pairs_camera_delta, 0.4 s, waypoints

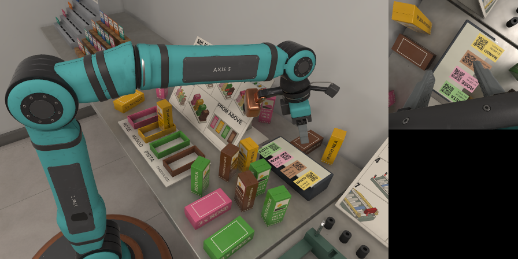R 311 4 795, 33 75 57, -15 64 -75, 64. Base. Camera 694, 0 -77 -64

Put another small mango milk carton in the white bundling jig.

position x=+124 y=-7 z=+30 rotation rx=-0.2 ry=+10.5 rz=+3.6 | base forward=+0 left=+0 turn_left=+0.0
